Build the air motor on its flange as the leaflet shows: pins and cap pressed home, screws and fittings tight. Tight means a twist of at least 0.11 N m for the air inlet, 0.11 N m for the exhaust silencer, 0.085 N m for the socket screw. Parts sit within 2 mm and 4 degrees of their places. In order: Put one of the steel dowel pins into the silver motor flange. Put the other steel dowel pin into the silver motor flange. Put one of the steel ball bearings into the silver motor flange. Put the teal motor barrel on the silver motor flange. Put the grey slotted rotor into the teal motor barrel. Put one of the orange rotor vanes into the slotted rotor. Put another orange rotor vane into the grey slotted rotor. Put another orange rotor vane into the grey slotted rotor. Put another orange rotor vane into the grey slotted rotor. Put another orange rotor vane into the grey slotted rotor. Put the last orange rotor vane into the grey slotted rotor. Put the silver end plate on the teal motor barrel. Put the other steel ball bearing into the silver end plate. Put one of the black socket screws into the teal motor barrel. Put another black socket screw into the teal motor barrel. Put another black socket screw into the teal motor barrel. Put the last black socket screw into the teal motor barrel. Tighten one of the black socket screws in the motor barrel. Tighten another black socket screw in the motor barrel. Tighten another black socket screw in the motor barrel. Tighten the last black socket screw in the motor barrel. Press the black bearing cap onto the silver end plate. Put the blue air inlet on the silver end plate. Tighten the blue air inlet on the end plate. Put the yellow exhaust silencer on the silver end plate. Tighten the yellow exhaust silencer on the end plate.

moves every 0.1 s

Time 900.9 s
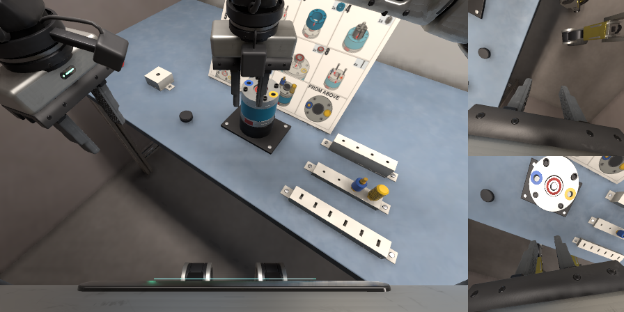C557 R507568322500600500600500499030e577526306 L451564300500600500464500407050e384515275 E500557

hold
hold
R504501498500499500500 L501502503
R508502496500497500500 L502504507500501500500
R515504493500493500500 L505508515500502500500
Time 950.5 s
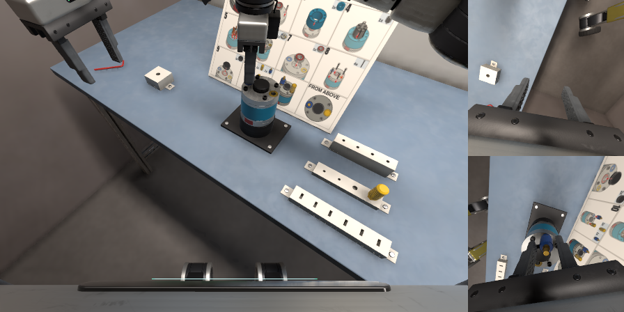C557 R509572348500600499510501600035e569525308 L441559335500600500456500410059e391515284 E500557

hold
R500500500500500500495
hold
R500500500500500500495
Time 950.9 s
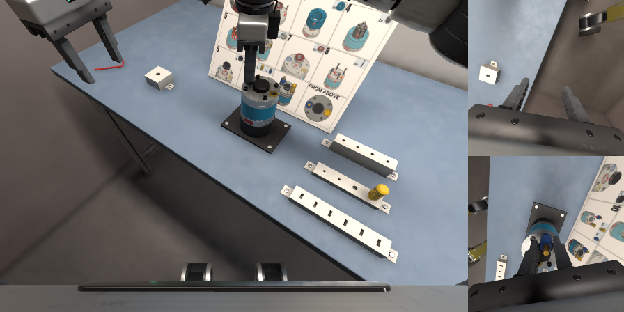C557 R509572349500600499510501600022e569525308 L441559335500600500457500410059e391515284 E500557

hold
R500500500500500500495
hold
R500500500500500500495
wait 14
R500500500500509500500
R500500500500525500500
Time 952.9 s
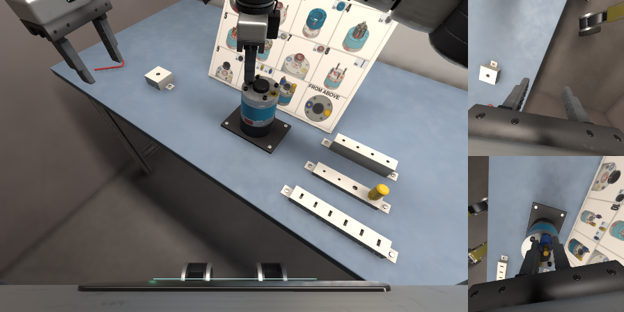C557 R509572349500600499515501599022e569525308 L441559335500600500456500410059e391515284 E500557

R500500500500536500500
R500500500500539500500
R500500500499539500500
R500500500499539500500
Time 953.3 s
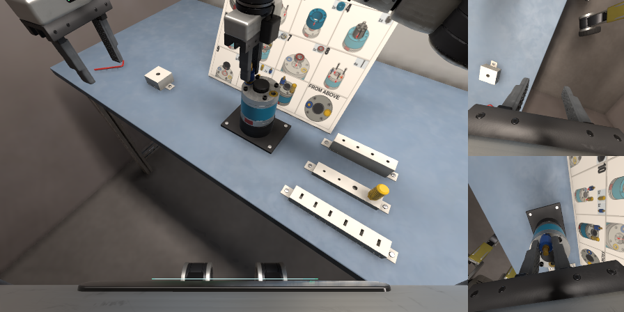C557 R509572349499600499566501575022e569526308 L441559335500600500457500410059e391515284 E500557

R500500500500539500500
R500500500500539500500
R500500500499539500500
R500500500500540500500
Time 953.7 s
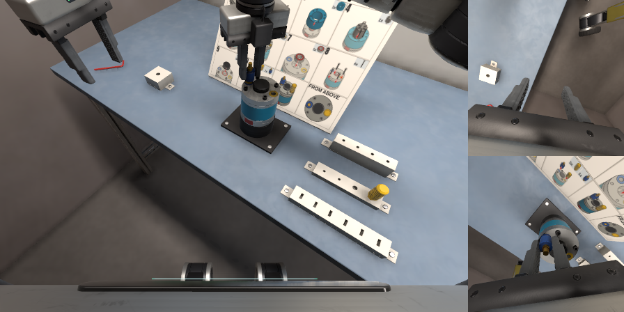C557 R509572349499600499597501526022e569526308 L441559335500600500457500410059e391515284 E500557

R500500500500540500500
R500500500499539500500
R500500500499539500500
R500500500500539500500
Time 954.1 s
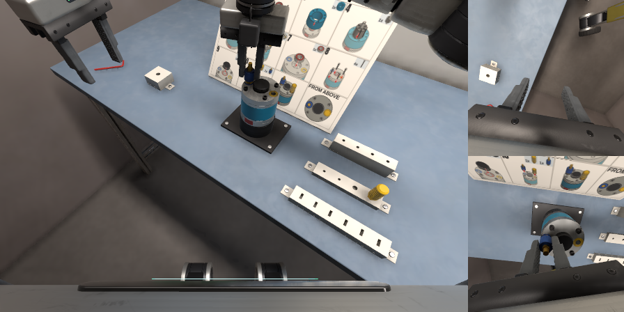C557 R509572349499600499594501466022e569526308 L441559335500600500456500410059e391515284 E500557

R500500500500539500500
R500500500500540500500
R500500500500540499500
R500500500499539500500
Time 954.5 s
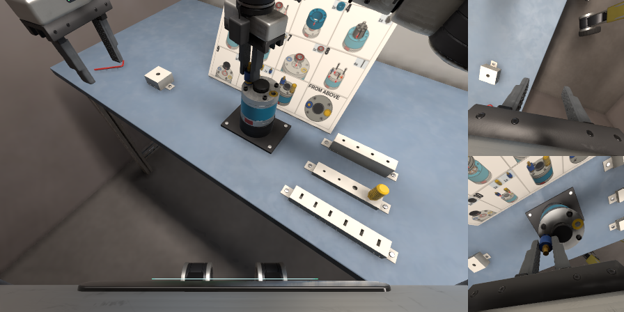C557 R509572349499600500559501419022e569526308 L441559335500600500456500410059e391515284 E500557

R500500500500539500500
R500500500500539500500
R500500500500539500500
R500500500500531500500
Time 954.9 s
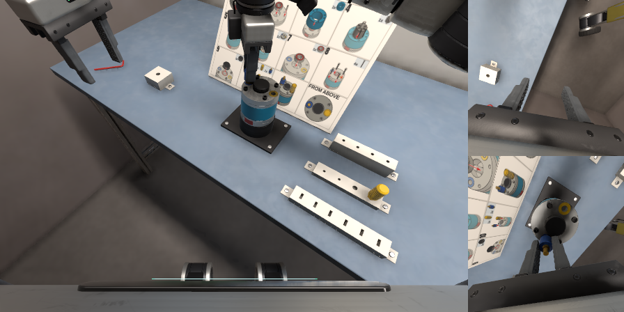C557 R509572349499600501503501400022e569526308 L441559335500600500457500410059e391515284 E500557

R500500500499515500500
hold
R500500500500500500500
hold
hold
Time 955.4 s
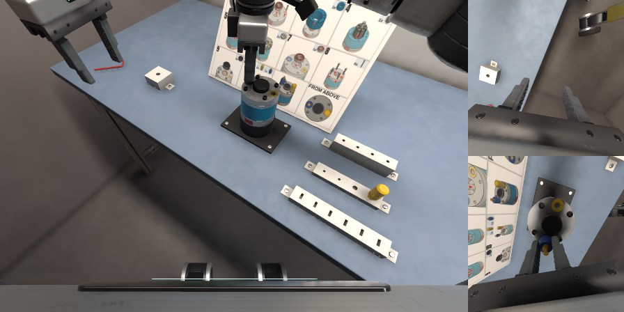C557 R509572349499600500490500401022e569527308 L441559335500600500457500410059e391515284 E500557

R500500500500500500514
R500500500500500500513
hold
hold
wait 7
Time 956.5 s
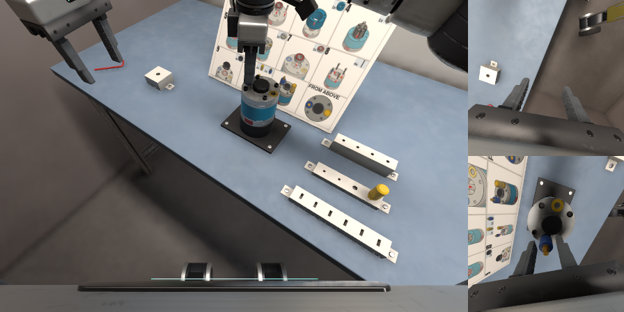C557 R509572349499600500490500401035e569527308 L441559335500600500456500410059e391515284 E500557

R500500500500493500500
R500500500500481500500
R500500500500472500500
R500500500500470500500
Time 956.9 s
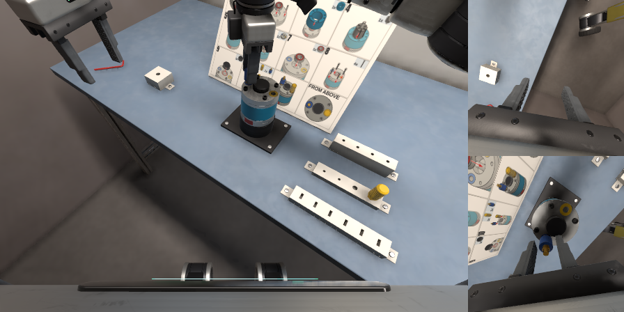C557 R509573349499600500521500402035e569526308 L441559335500600500456500410059e391515284 E500557

R500500500500470500500
R500500500500469500500
R500500500500469500500
R500500500500470500500
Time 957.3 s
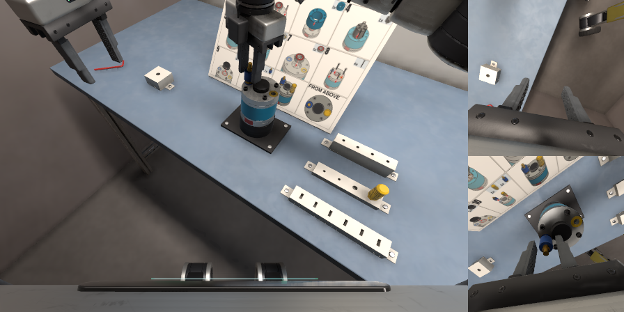C557 R509573349499600500562500422035e569526308 L441559335500600500456500410059e391515284 E500557

R500500500500470500500
R500500500500470501500
R500500500500470501500
R500500499500469500500
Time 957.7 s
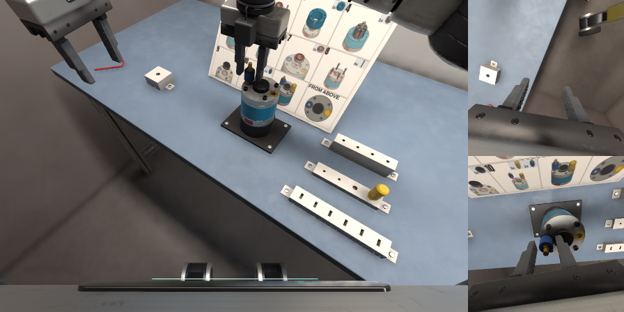C557 R509573349499600499591501458035e569526308 L441559335500600500456500410059e391515284 E500557

R500500500500469500500
R500500500500470500500
R500500500500470500500
R500500500501469500500
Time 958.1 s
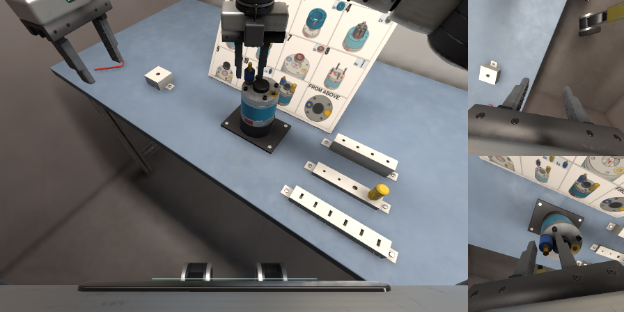C557 R509572349499600499600501503035e569526308 L441559335500600500457500410059e391515284 E500557

R500500500501469500500
R500500500500470500500
R500500500500470500500
R500500500500470500500
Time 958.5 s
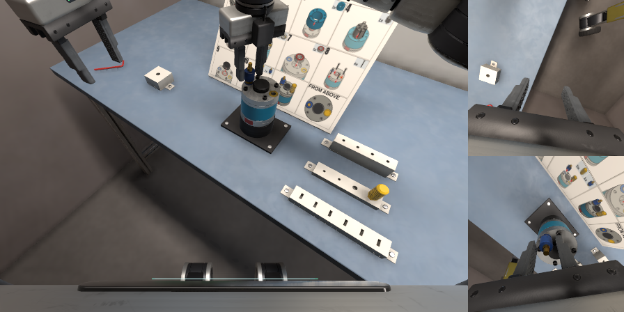C557 R509572349500600499588501548035e569526308 L441559335500600500457500410059e391515284 E500557

R501500500500470500500
R500500500500469500500
R500500500500469500500
R500500500500470500500
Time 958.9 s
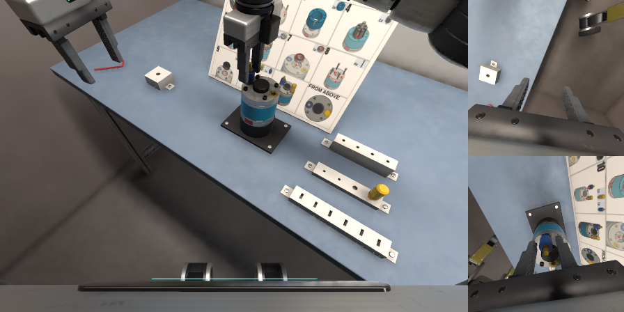C557 R509572349500600499557501582035e568525308 L441559335500600500457500410059e391515284 E500557

R500500500500470500500
R500500500500470500500
R500500500500470500500
R499500500500476500500
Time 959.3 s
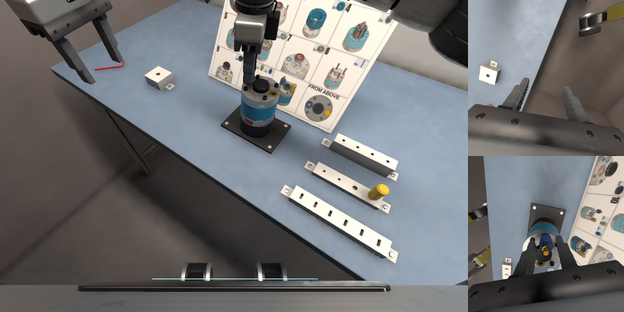C557 R509572349501600499516501599035e568525308 L441559335500600500456500410059e391515284 E500557

hold
R500500500500497500500
hold
hold
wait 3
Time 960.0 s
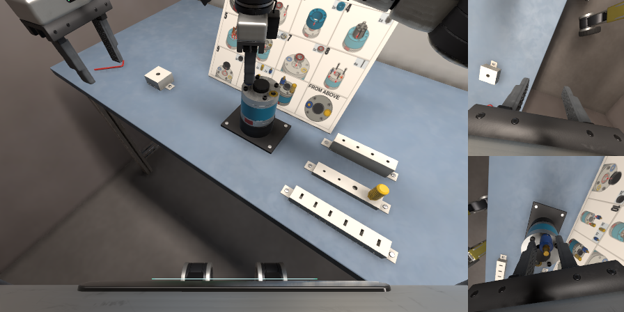C557 R509572349501600499510501600035e568525308 L441559335500600500456500410059e391515284 E500557

R500500500500501500495
hold
R500500500500500500495
hold
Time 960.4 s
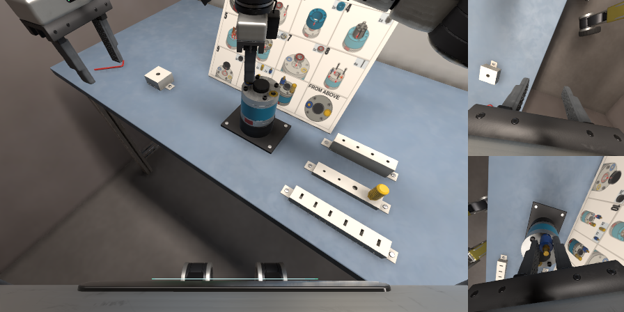C557 R509572349501600499510501599025e568525308 L441559335500600500457500410059e391515284 E500557

R500500500500500500495
hold
R500500500500500500495
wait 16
R500500500500509500500
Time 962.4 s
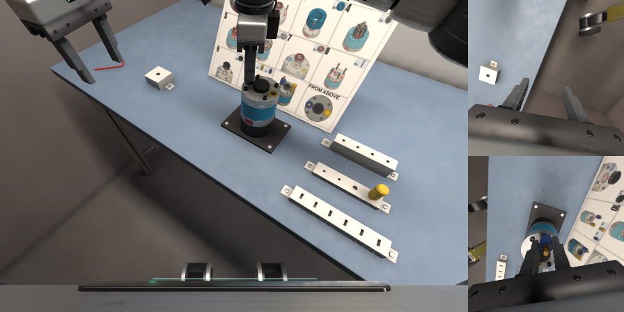C557 R509572349501600499510501599022e568525308 L441559335500600500457500410059e391515284 E500557

R500500500500525500500
R500500500500536500500
R500500500500539500500
R500500500500539500500
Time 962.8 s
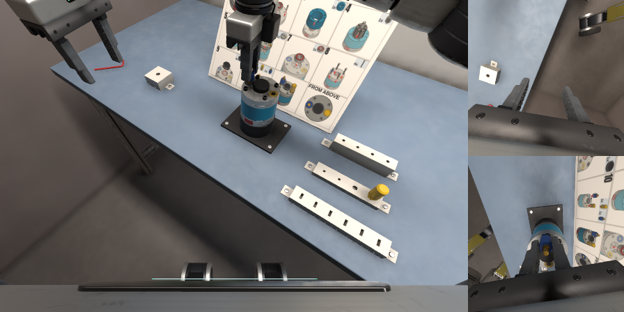C557 R509572349500600499554501584022e568525308 L441559335500600500457500410059e391515284 E500557

R500500500500539500500
R500500500500539500500
R500500500500539500500
R500500500500539500500
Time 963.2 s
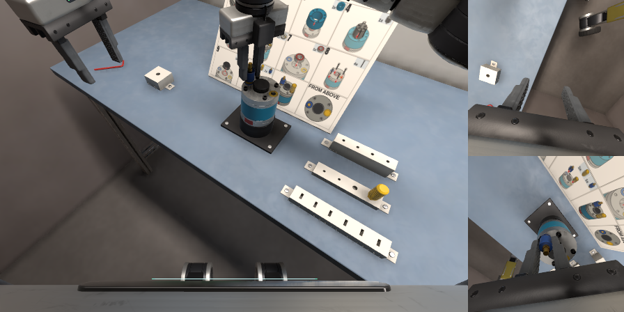C557 R509572349500600499592501539022e568526308 L441559335500600500456500410059e391515284 E500557

R500500500500539500500
R500500500500540500500
R500500500500540500500
R500500500500539500500
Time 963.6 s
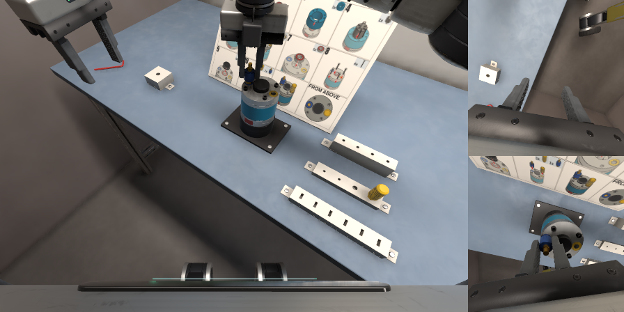C557 R509573349499600499598501480022e569526308 L441559335500600500456500410059e391515284 E500557

R500500500500539500500
R500500500500539500500
R500500500500539500500
R500500500500540500500
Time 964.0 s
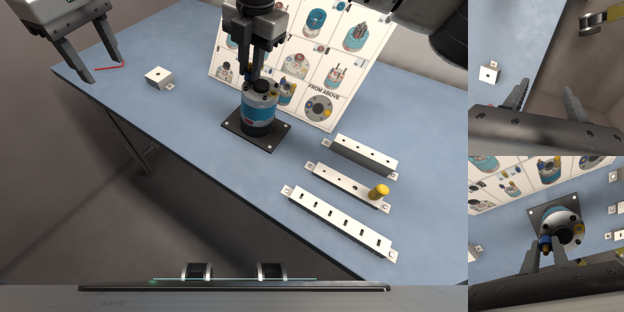C557 R509573349499600500570501429022e569526308 L441559335500600500457500410059e391515284 E500557

R500500500500540500500
R500500500500539500500
R500500500500539500500
R500500500500539500500
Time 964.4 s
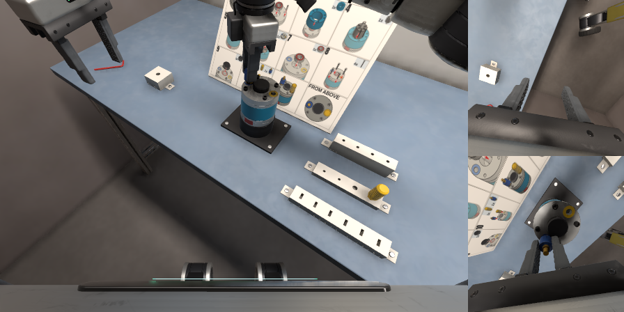C557 R509573349499600500518501402022e569526308 L441559335500600500456500410059e391515284 E500557

R500500500500530500500
R500500500500515500500
hold
hold
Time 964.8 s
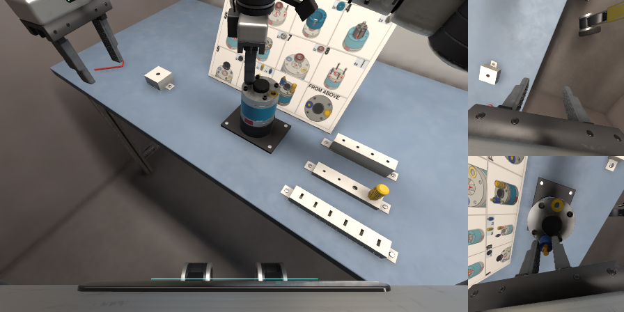C557 R509573349499600501490501401022e569526308 L441559335500600500456500410059e391515284 E500557

R500500500500500500514
R500500500500500500513
hold
hold
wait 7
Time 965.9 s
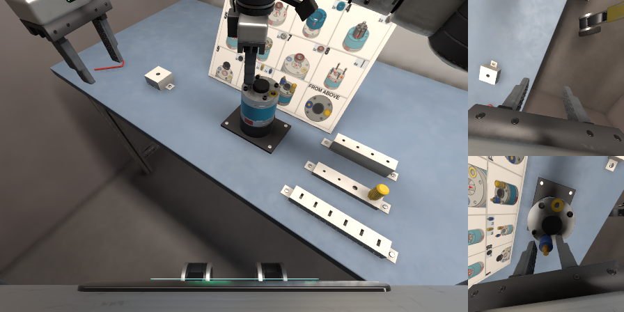C557 R509573349499600501490501401035e569526308 L441559335500600500456500410059e391515284 E500557

R500500500500493500500
R500500500500481500500
R500500500500472500500
R500500500500470500500
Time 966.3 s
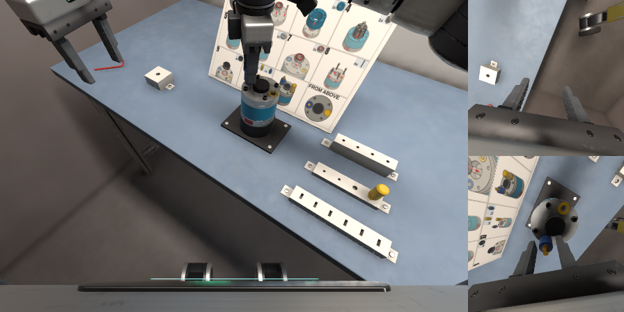C557 R509573349499600500515501401035e569526308 L441559335500600500456500410059e391515284 E500557

R500500500500470500500
R500500500500469500500
R500500500500469500500
R500500500500470500500
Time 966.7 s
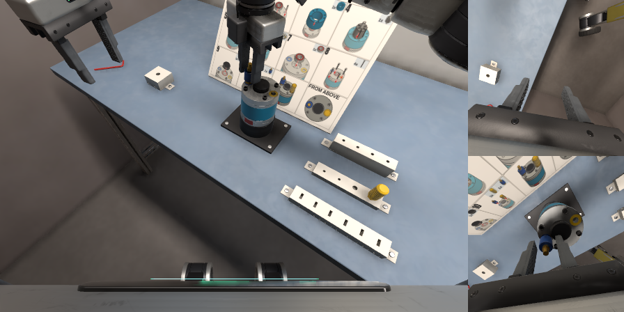C557 R509573349499600500558501418035e569526308 L441559335500600500457500410059e391515284 E500557

R500500500500470500500
R499500500500470500500
R499500500500470501500
R500500500500469501500
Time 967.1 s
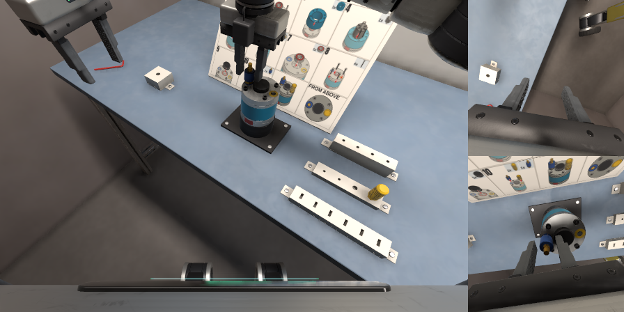C557 R509573349499600499588501452035e569526308 L441559335500600500457500410059e391515284 E500557

R501500500500469500500
R500500500500470500500
R500500500500470500500
R500500499500470500500
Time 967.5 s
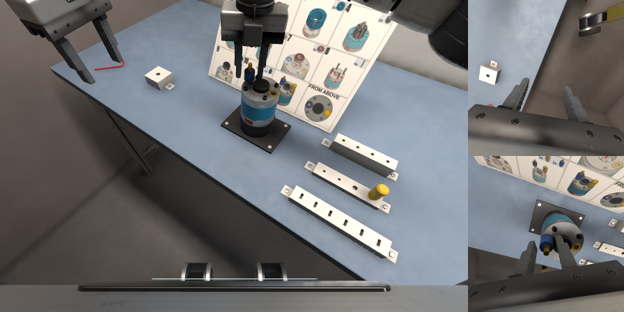C557 R509573349499600499600501497035e569526308 L441559335500600500457500410059e391515284 E500557

R500500499501469500500
R500500500501469500500
R500500500500470500500
R500500500500470500500
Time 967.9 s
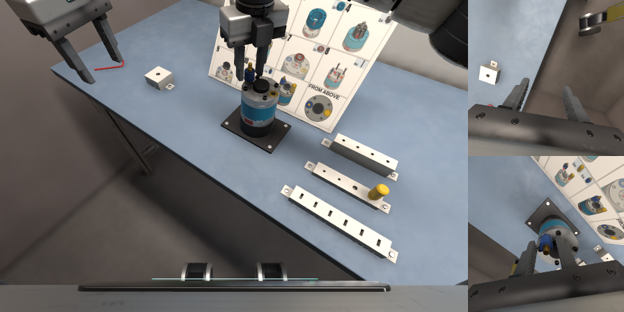C557 R509572348499600499591501542035e569526308 L441559335500600500456500410059e391515284 E500557

R500500500500470500500
R500500500500470500500
R500500500500469500500
R500500500500469500500
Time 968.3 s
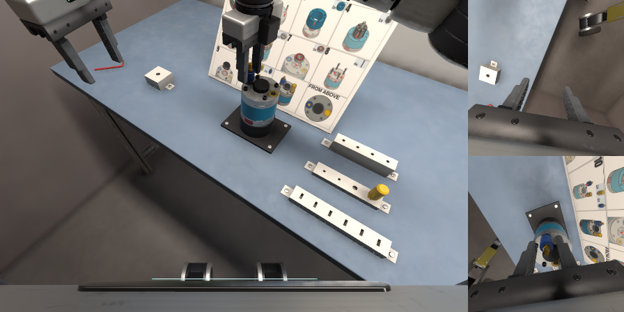C557 R509572348500600499562501579035e568525308 L441559335500600500457500410059e391515284 E500557

R500500500500470500500
R500500500500470500500
R500500501500469500500
R500500501500476500500
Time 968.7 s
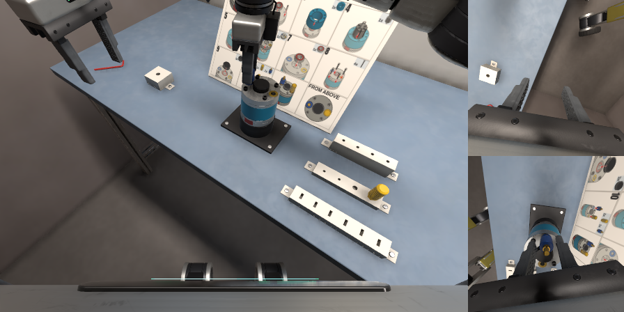C557 R509573349500600499520501598035e568525308 L441559335500600500456500410059e391515284 E500557

R500500500500489500500
hold
hold
hold
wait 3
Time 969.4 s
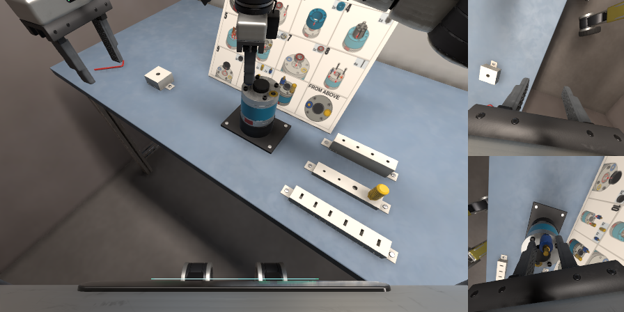C557 R509573349501600499510501599035e568525308 L441559335500600500457500410059e391515284 E500557

R500500500500500500495
hold
R500500500500500500495
hold
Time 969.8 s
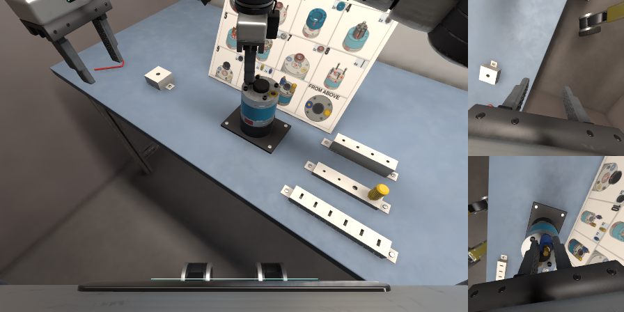C557 R509573349501600499510501599025e568525308 L441559335500600500456500410059e391515284 E500557

R500500500500500500495
hold
R500500500500500500495
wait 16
R500500500500509500500
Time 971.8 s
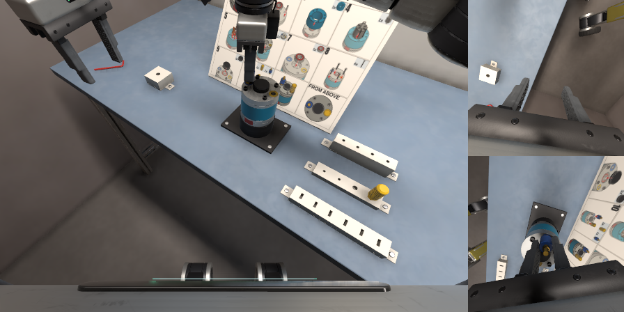C557 R509573349501600499512501599022e568525308 L441559335500600500456500410059e391515284 E500557

R500500500500525500500
R500500500500536500500
R500500500500539500500
R500500500500539500500
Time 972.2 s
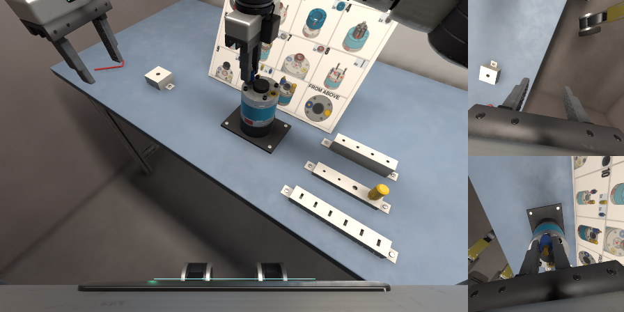C557 R509573349500600499561501580022e568525308 L441559335500600500457500410059e391515284 E500557

R500500500500539500500
R500500500500539500500
R501500500500539500500
R501500500500540500500
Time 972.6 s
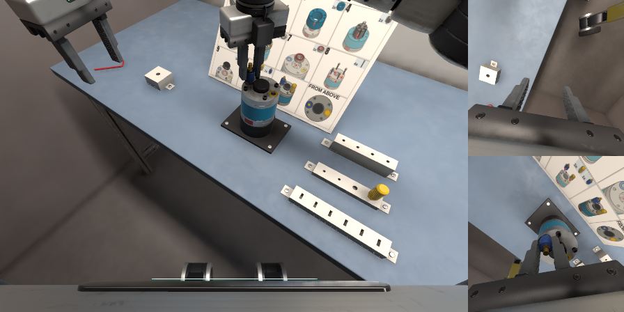C557 R509573349499600499595501532022e569526308 L441559335500600500457500410059e391515284 E500557

R500500500500540500500
R500500500500539500500
R500500500500539500500
R501500500500539500500
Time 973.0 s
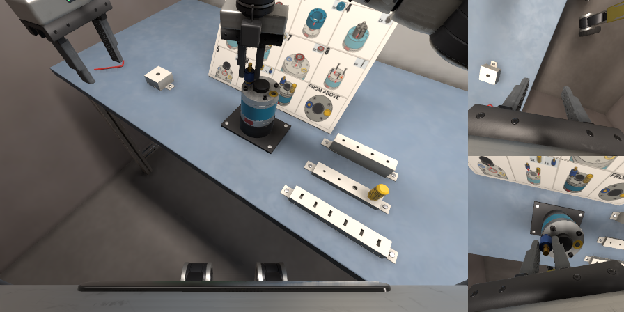C557 R509573349499600500596501473022e569526308 L441559335500600500457500410059e391515284 E500557

R501500500500539500500
R500500500499540500500
R500500500499540500500
R500500500500539500500
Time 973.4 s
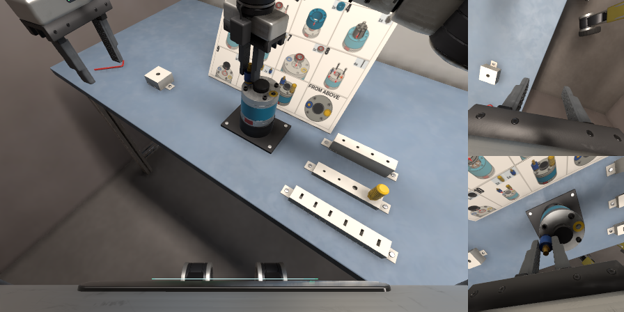C557 R509573349499600500564501423022e569526308 L441559335500600500456500410059e391515284 E500557

R500500500500539500500
R500500500500539500500
R500500500500539500500
R500500500500540500500
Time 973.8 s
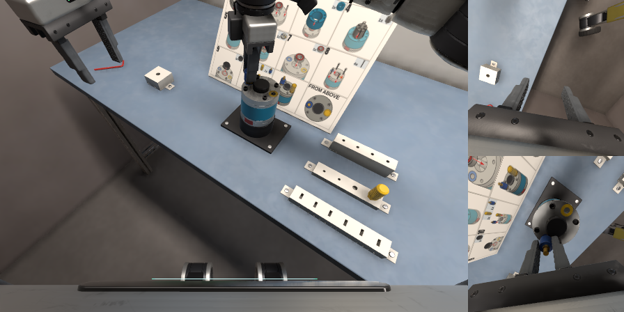C557 R509573349499600501510501401022e569526308 L441559335500600500456500410059e391515284 E500557

R500500500500531500500
R500500500500514500500
hold
hold
R500500500500500500514
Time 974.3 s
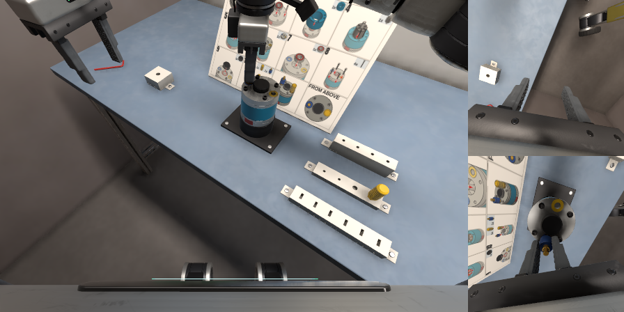C557 R509573349499600501490501401022e569526308 L441559335500600500456500410059e391515284 E500557

R500500500500500500513
hold
hold
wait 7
R500500500500493500500
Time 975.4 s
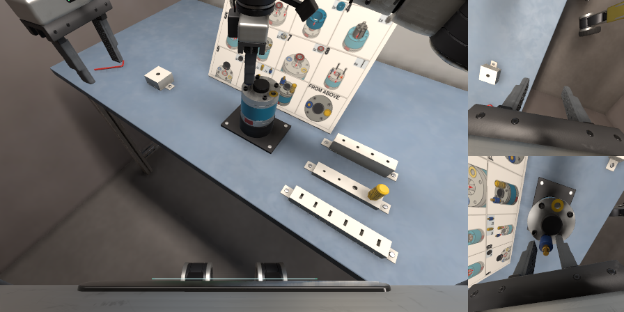C557 R509573349499600501490501401035e569526308 L441559335500600500456500410059e391515284 E500557

R500500500500481500500
R500500500500472500500
R500500500500470500500
R500500500500470500500
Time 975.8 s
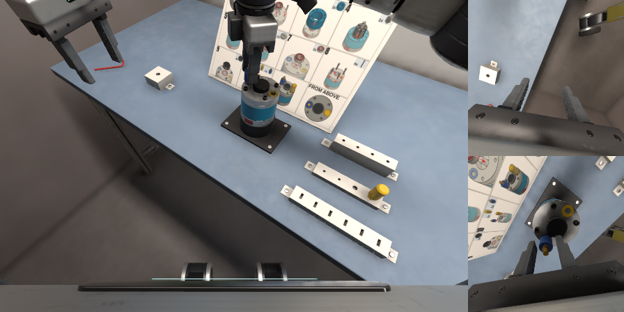C557 R509573349499600501526501403035e569526308 L441559335500600500456500410059e391515284 E500557

R499500500500469500500
R499500500500469500500
R500500500500470500500
R501500500500470500500
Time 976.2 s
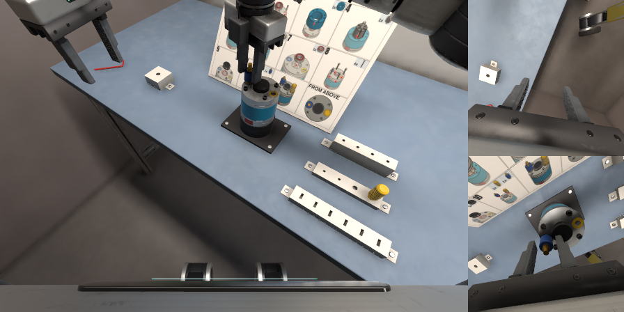C557 R509573349499600500567501426035e569526308 L441559335500600500457500410059e391515284 E500557

R500500500500470500500
R500500500500470500500
R500500500500469501500
R500500500500469501500
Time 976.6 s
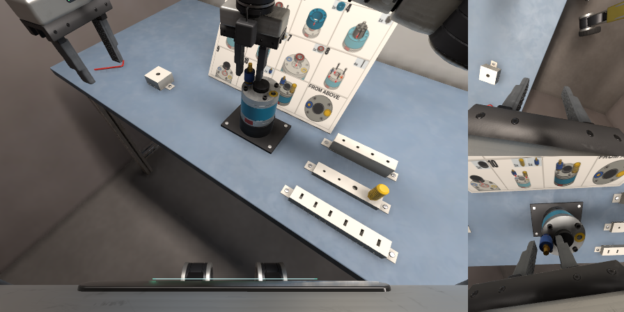C557 R509573349498600499593501464035e569526308 L441559335500600500457500410059e391515284 E500557

R500500500500470500500
R500500500500470500500
R500500500500470500500
R500500499500470500500
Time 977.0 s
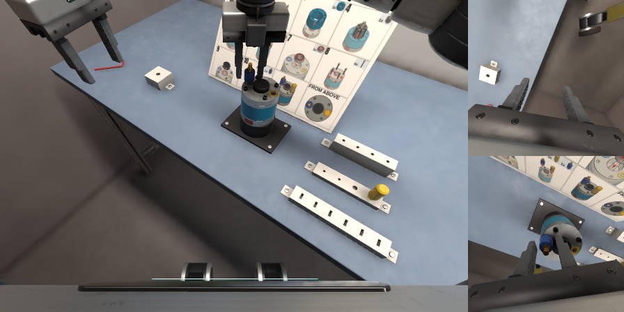C557 R509573349499600498600502509035e569526308 L441559335500600500456500410059e391515284 E500557

R500500499501469500500
R500500500501469500500
R500500501500470500500
R500500500500470500500
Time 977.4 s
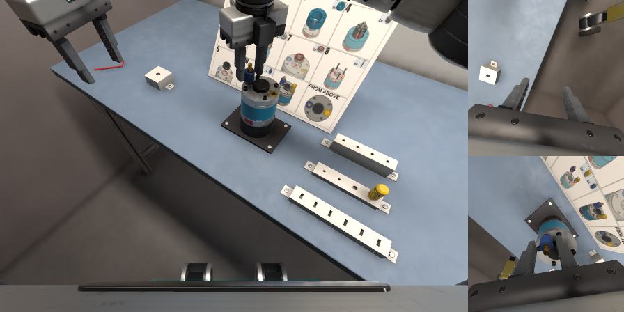C557 R509573349499600498585501553035e568525308 L441559335500600500456500410059e391515284 E500557

R500500500500469500500
R500500500500469500500
R500500500500470500500
R500500500500470500500
